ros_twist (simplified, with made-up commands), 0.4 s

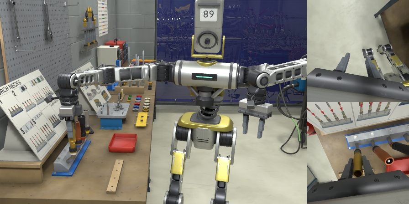R 542 -452 161, 0 0 -100, -95 -30 0, 26. L 375 223 182, 0 0 -100, -46 -89 0, 47. Base. Camera 1493 156 618, -92 -27 -29, -28 96 1

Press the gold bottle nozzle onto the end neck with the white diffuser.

right_twist: {linear: {x: 0.001, y: 0.001, z: -0.054}, angular: {x: 0.00, y: 0.00, z: 0.00}}
right_gripper: {position: 0.000}
left_twist: {linear: {x: 0.000, y: 0.000, z: 0.000}, angular: {x: 0.00, y: 0.00, z: 0.00}}
left_gripper: {position: 0.047}
cmd_vel: {linear: {x: 0.000, y: 0.000}, angular: {z: 0.000}}
